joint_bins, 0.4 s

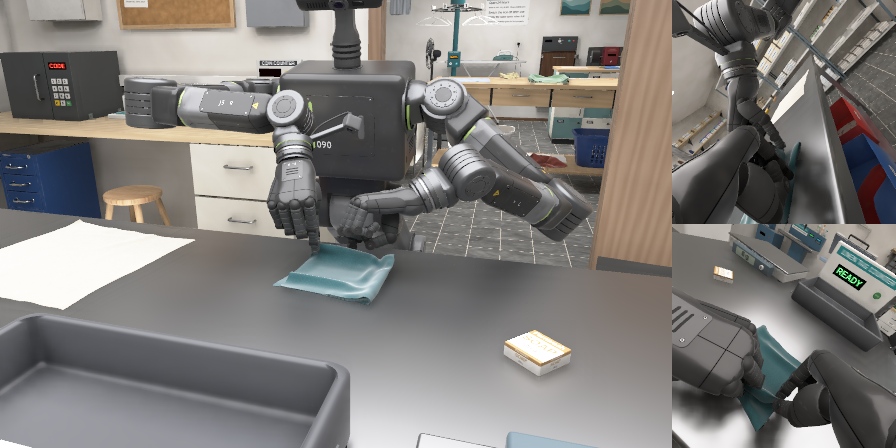R joints 105 16 -93 103 58 -70 85, 514 76 30, -1 18 -98, 98 20 2, 0, tips 15 40 125, 16 53 126, 6 45 63, -10 43 56, -22 42 51. L joints 43 49 -27 114 91 -56 -43, 493 134 12, 33 -35 -87, -18 89 -43, 0, tips 21 -44 80, 17 -48 125, 6 -44 75, -10 -40 66, -23 -39 60. Torso joints 179. Camera 1257 343 340, -90 -28 -33, -29 96 -1

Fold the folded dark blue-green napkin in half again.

128 124 128 127 127 126 131 1 128 128 128 128 128 128 128 128 128 128 128 128 128 128 128 128 128 128 128 128 128 128 0 128 128 128 128 128 128 128 128 128 128 128 128 128 128 128 128
